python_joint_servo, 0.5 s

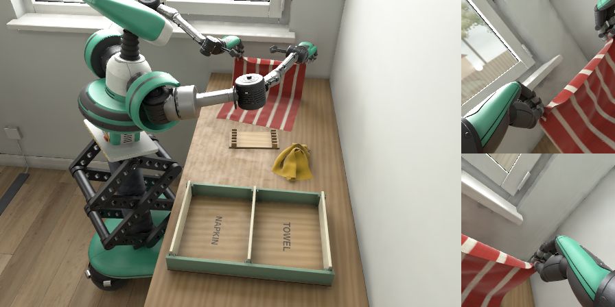R joints 112 35 -102 63 108 -21 -9, 783 -135 201, 43 25 -87, 75 43 50, 0, tips 15 48 121, 23 54 125, 3 54 124, -12 49 122, -27 51 109. L joints 129 28 -116 113 40 -88 110, 602 86 187, 50 17 -85, -81 -27 -52, 0, tips 18 -47 121, 22 -58 126, 4 -50 124, -13 -48 122, -28 -49 110. Torso joints 178. Base. Camera -324 -1186 975, 43 62 -66, 82 -57 0
right.servo_j([1.951, 0.612, -1.784, 1.101, 1.892, -0.372, -0.155])
right.gripper.move(0.000)
right.move_thumb(0.015, 0.048, 0.121)
right.move_index(0.023, 0.054, 0.125)
right.move_middle(0.003, 0.054, 0.124)
right.move_ring(-0.012, 0.049, 0.122)
right.move_little(-0.027, 0.051, 0.109)
left.servo_j([2.248, 0.495, -2.016, 1.979, 0.692, -1.531, 1.923])
left.gripper.move(0.000)
left.move_thumb(0.018, -0.047, 0.121)
left.move_index(0.022, -0.058, 0.126)
left.move_middle(0.004, -0.050, 0.124)
left.move_ring(-0.013, -0.048, 0.122)
left.move_little(-0.028, -0.049, 0.110)
torso.move(0.178)
base.move(0.000, 0.000, 0.000)

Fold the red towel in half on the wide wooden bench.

right.servo_j([1.960, 0.635, -1.793, 1.132, 1.879, -0.367, -0.136])
right.move_thumb(0.021, 0.076, 0.103)
right.move_index(0.019, 0.033, 0.114)
right.move_middle(0.005, 0.044, 0.119)
left.servo_j([2.249, 0.492, -2.011, 1.988, 0.696, -1.542, 1.927])
left.move_thumb(0.020, -0.076, 0.103)
left.move_index(0.019, -0.033, 0.114)
left.move_middle(0.005, -0.041, 0.119)
